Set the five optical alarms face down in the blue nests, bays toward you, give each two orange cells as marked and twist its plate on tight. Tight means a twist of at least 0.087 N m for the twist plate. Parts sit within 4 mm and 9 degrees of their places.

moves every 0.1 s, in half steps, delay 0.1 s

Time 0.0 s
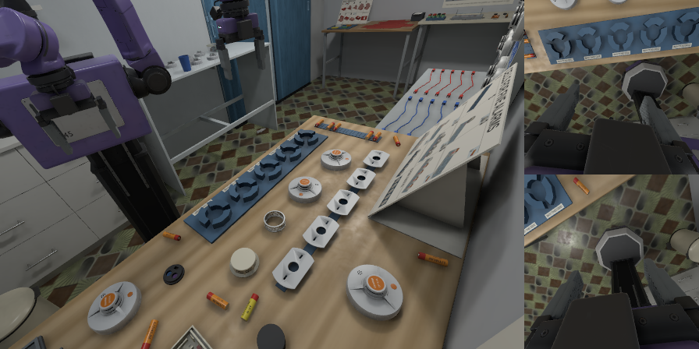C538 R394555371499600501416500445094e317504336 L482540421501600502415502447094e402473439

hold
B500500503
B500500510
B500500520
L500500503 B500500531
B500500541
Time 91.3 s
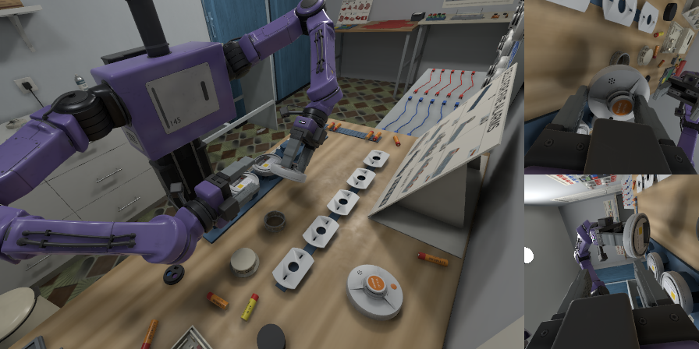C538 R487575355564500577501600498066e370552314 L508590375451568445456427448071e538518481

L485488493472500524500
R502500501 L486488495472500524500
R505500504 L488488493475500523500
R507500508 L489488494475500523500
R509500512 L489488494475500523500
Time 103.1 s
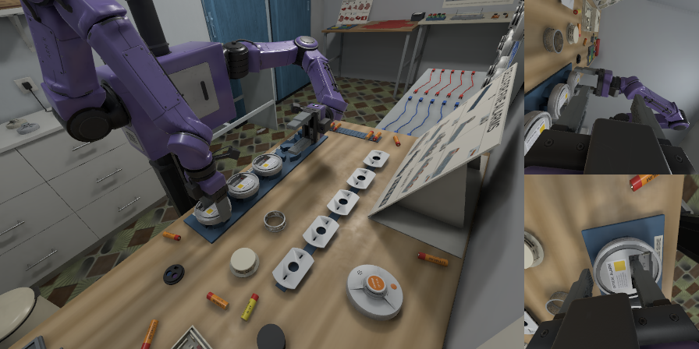C538 R458607355501600501423500563064e419479372 L510573386434501425500400498065e535549506

R500500500
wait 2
R500496500
R500490500
R500480500
R500472497500498500500
R497466490500494500500
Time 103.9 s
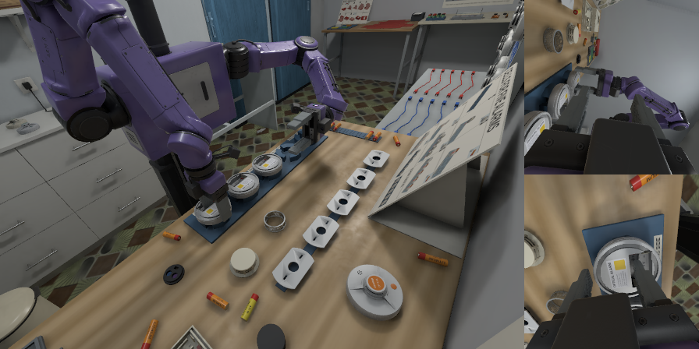C538 R458606355501600501423500563064e418478372 L510573386434501425500400498065e535549506

R493464480499490502503
R488464460499482502500e462488481
R484468442500474503504e461492465
R477472425500466503500e459498448
R473478411501460506500
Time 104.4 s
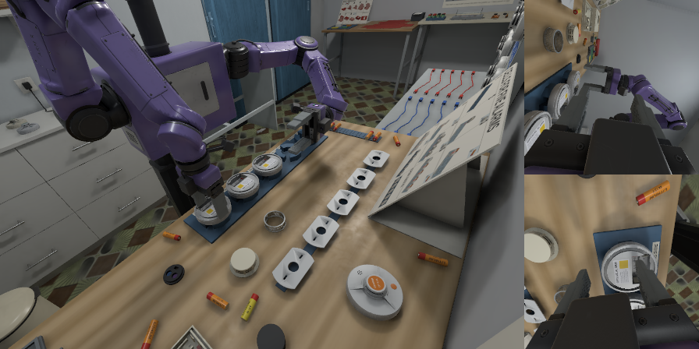C538 R457599350500600501417500556070e411475371 L510573386434501425500400498065e535549506

R469480403501456506500
R468480400500454507505
R470482401499452504500
R472486402499452504503
R473486404499452504500
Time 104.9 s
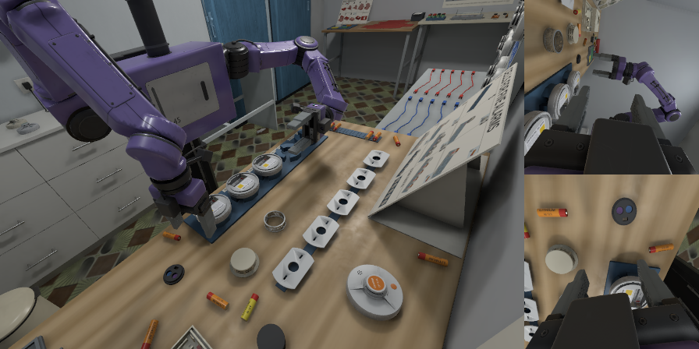C538 R451594329497600501403496525078e401477356 L510573386434501424500400498065e535549506

R474486402498454506503e466522443
R474486402498454506500
R474484399498454506503
R468484400501454506500
R466484400501454506503
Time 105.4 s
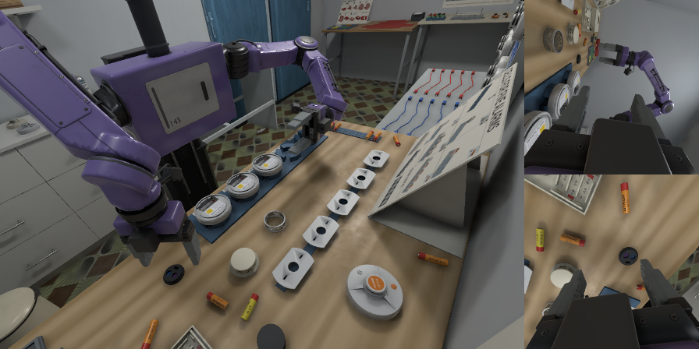C538 R446591311493600499400493495084e395481346 L510573386434501424500400498065e535549506

R466484403501454506500
R469484406499454504500
R476486416499460504500e474530462
R482488428498466503503e480528467
R489492449498476503500
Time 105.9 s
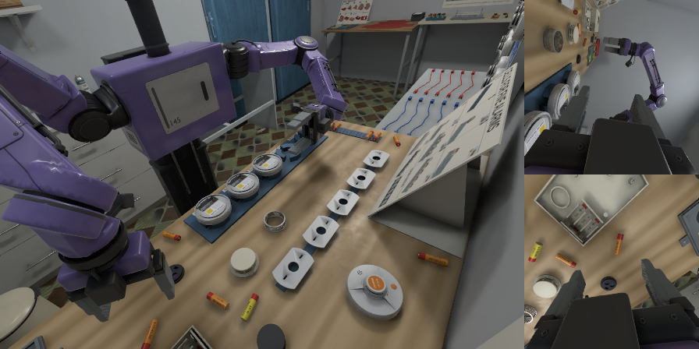C538 R440588290491600497409490460090e388488335 L510573386434501424500400498065e535549506

R494494465499484502500
hold
hold
hold
hold
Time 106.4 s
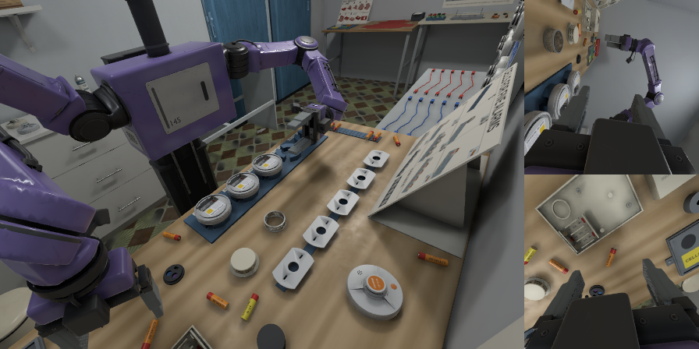C538 R439587284490599496413489452090e387490334 L510573386434501425500400498065e535549506

B500500503
B502500513
R500500500 B504500527
R504500501500498500500 L503500502 B507500543
B508500555
B510501566
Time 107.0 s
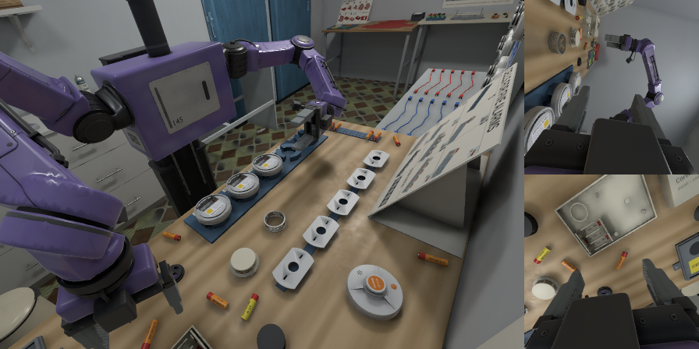C538 R450587285490599495416489446090e395490331 L515573391439502420500400498065e532549513

R503500502 B511501573
L500500503 B512501578
B512501579
B511501578
R500498500 B511501574
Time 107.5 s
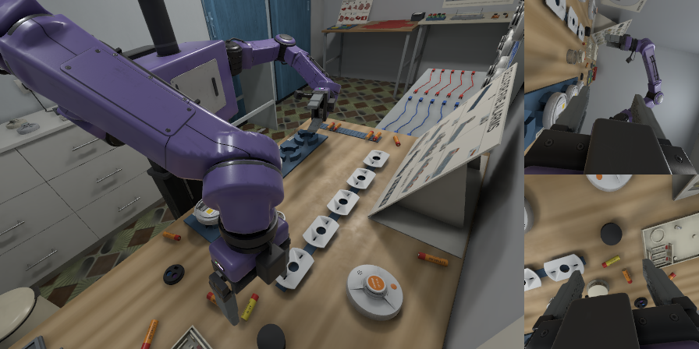C538 R493587296492599493433489426090e429490326 L529573415462501408500400498065e514549537

B510501566
B509501556
R498500499 B506500543
R497500498 L498498496 B504500529
B502500514
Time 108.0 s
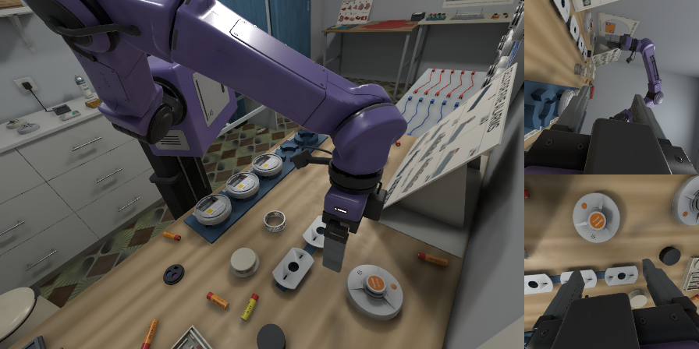C538 R528587315494599491452489413090e459490330 L536573439484501401501400499065e493549554

R494500495
hold
L500500497
hold
hold
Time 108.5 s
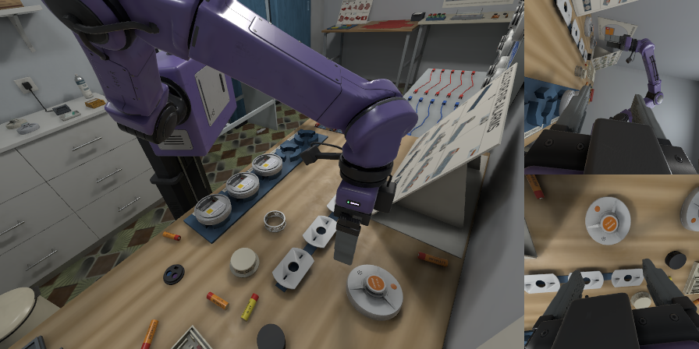C538 R530587315494599491453489412090e460490330 L536573440485501401501400498065e492549555

R505504496
R510510493
R519522485
R529530479500502500500
R538542474
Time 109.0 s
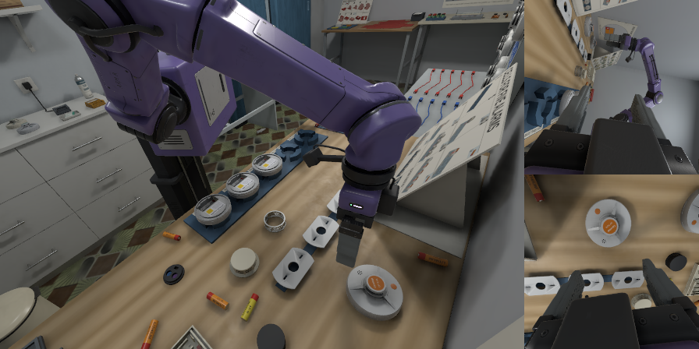C538 R532589314494599491453489413090e463492329 L536573440485501401501400498065e492549555

R545546471
R545548471500502500500
R542544472
R531536479
R521526486
